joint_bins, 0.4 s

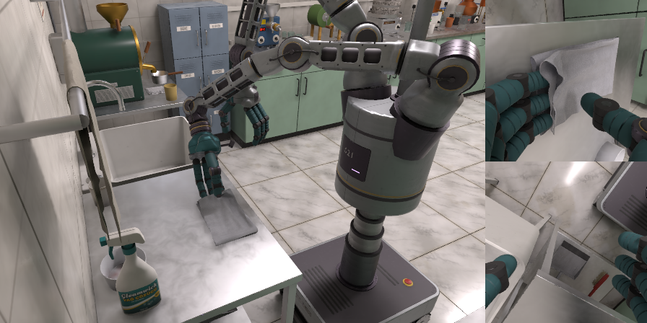R joints 28 26 -3 130 -51 21 -107, 438 -431 990, 0 0 -100, -56 83 0, 150, tips 0 -90 232, 37 88 235, 0 88 235, -37 88 235. L joints -50 102 -34 42 -11 82 -46, 678 -158 912, 6 69 -72, 6 72 69, 43, tips 0 37 232, 37 -34 235, 0 -35 235, -37 -34 234. Torso joints 256. Camera 1034 856 1695, -36 -78 -52, -91 42 0

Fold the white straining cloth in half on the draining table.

128 128 128 128 128 128 128 190 128 128 128 128 128 128 128 128 128 128 128 128 126 114 133 148 132 109 127 56 128 128 128 128 128 128 128 128 128 128 128 128 128
